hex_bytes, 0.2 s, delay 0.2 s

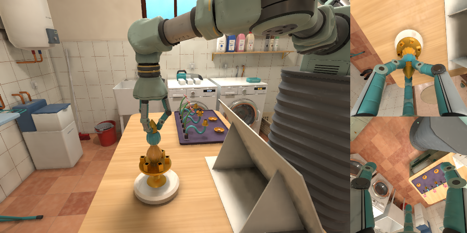R 587 -119 1035, 0 100 0, -88 0 -48, 142, tips 0 -82 147, 71 41 147, -71 41 147. L -71 219 462, -1 100 0, 97 1 25, 18, tips 0 16 146, 13 -8 146, -17 -10 146. Base. Camera 452, -1 38 93, 100 2 0

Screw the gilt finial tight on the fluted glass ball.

8008008008008008000008008008008008008008008008008008008007FF7FB5CCDD68008B784F8E878C875724765875800800800
